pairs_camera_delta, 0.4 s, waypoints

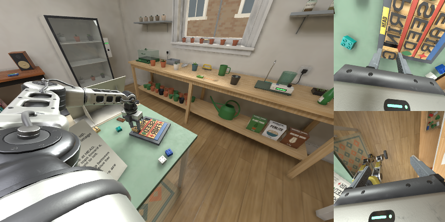R 439 167 -4, 0 81 59, 77 38 -52, 110. L -196 100 689, 0 81 59, 92 23 -31, 41. Base. Head 40 36. Camera 1373, 0 -81 -59

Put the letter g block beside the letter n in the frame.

R: position x=+0 y=+0 z=+0 | L: position x=+0 y=+3 z=+2 rotation rx=+0.1 ry=-0.1 rz=+0.0 grip=-40 | base forward=+0 left=+0 turn_left=+0.0
